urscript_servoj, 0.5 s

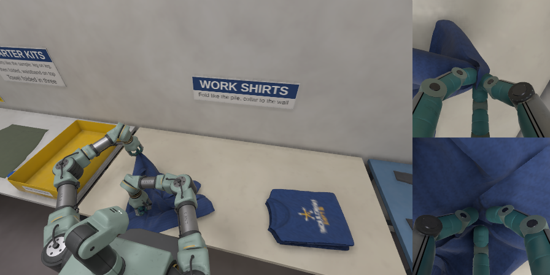R joints 87 -20 -105 73 -115 91 121, 389 211 20, 0 0 -100, -59 81 0, 13, tips 0 -13 147, 12 7 147, -14 8 147. L joints 92 44 -84 76 -135 99 47, 659 348 170, 34 6 -94, 65 71 28, 0, tips 0 4 147, 12 -6 149, -6 -5 148. Torso joints 322. Base. Camera -83 -312 1045, 72 22 -66, 26 -97 -4
servoj([1.5265, -0.3552, -1.8250, 1.2776, -2.0147, 1.5865, 2.1075]) # right
rq_move(232) # right
set_thumb([0.000, -0.013, 0.147]) # right
set_index([0.012, 0.007, 0.147]) # right
set_middle([-0.014, 0.008, 0.147]) # right
servoj([1.6033, 0.7694, -1.4620, 1.3199, -2.3508, 1.7282, 0.8166]) # left
rq_move(254) # left
set_thumb([0.000, 0.004, 0.147]) # left
set_index([0.012, -0.006, 0.149]) # left
set_middle([-0.006, -0.005, 0.148]) # left
set_torso([0.322])
set_base([0.000, 0.000, 0.0000])

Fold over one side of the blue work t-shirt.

rq_move(255) # right
set_thumb([0.000, -0.002, 0.146]) # right
set_index([0.002, 0.001, 0.147]) # right
set_middle([-0.005, 0.003, 0.146]) # right
rq_move(236) # left
set_thumb([0.000, -0.012, 0.138]) # left
set_index([-0.011, 0.006, 0.135]) # left
set_middle([0.014, 0.008, 0.134]) # left
set_base([0.000, 0.000, -0.0002])
